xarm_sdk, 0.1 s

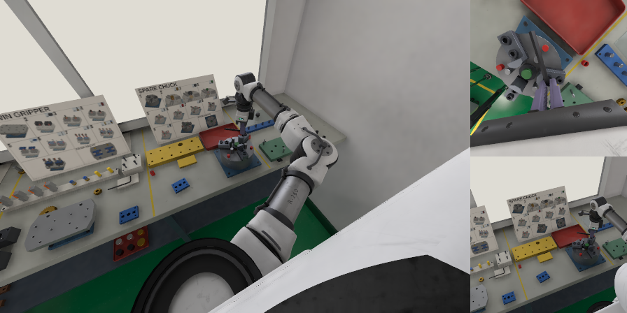R 750 -321 1002, 0 0 -100, 78 -62 0, 7. Base. Head -26 49. Camera 240 -34 1479, 60 -29 -75, -44 -90 0
arm.set_servo_cartesian([750.0, -321.2, 1001.7, -180.0, 0.1, 51.4])
arm.set_gripper_position(56)
base.move(0.0, 0.0, 0.0)
head.move(-25.8, 48.6)

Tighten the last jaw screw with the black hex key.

arm.set_servo_cartesian([749.8, -321.8, 999.1, -180.0, 0.1, 48.2])
arm.set_gripper_position(2)
